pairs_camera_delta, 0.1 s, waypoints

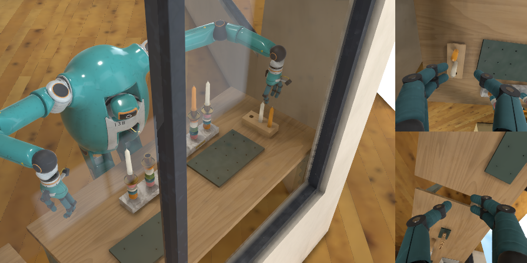R -461 264 1454, -1 75 67, 95 21 -22, 35, tips 0 -27 146, 12 25 146, -12 25 147. L 337 -157 1986, -1 74 67, -64 51 -58, 48, tips 0 33 145, 12 -32 147, -12 -32 147. Base. Camera 1432, 1 -75 -67

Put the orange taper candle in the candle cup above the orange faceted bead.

R: position x=+0 y=+0 z=+0 rotation rx=+0.2 ry=+0.2 rz=+0.4 grip=+1 thumb thumb_x=+0 thumb_y=+0 thumb_z=+0 index index_x=+0 index_y=+0 index_z=+0 middle middle_x=+0 middle_y=+1 middle_z=+0 | L: position x=+14 y=+12 z=+27 rotation rx=+0.0 ry=-1.1 rz=-1.0 grip=+1 thumb thumb_x=+0 thumb_y=+0 thumb_z=+0 index index_x=+0 index_y=+1 index_z=+0 middle middle_x=+0 middle_y=+1 middle_z=+0 | base forward=+0 left=+0 turn_left=+0.0
